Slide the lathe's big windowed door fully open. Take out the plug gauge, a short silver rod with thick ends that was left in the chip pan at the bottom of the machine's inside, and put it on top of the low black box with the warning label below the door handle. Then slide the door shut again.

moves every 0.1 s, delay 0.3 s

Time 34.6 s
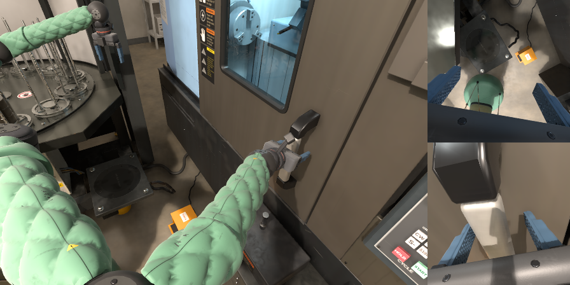C541 R571633401572527564567500425080e473574263 L370613544499600500596500473110e250592520

R465498471 L498498499
R461498466 L500498498
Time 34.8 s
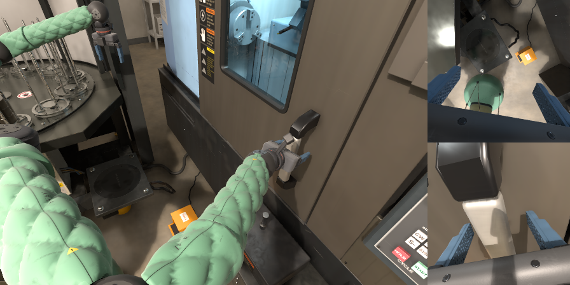C541 R570633401572527565567500426080e472573262 L369613544500600500596500473110e249592520

R460499469
R468499480 L500499499
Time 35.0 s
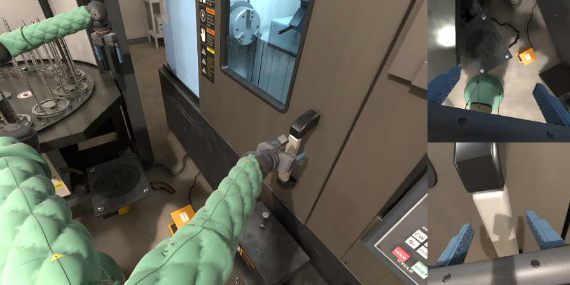C541 R564633398572527565567500426080e468573258 L368613545500600500596500473110e249592520

R479499489
R490499496
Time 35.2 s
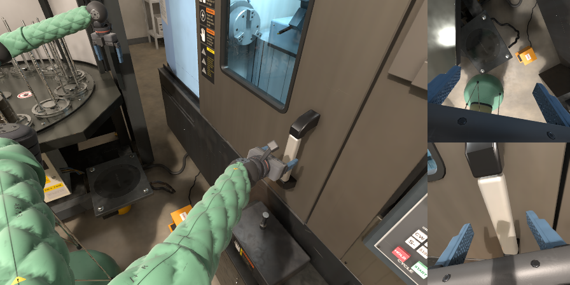C541 R555633390572527565567500426080e460572250 L368613544500600500596500473110e249592520

L499499500
hold
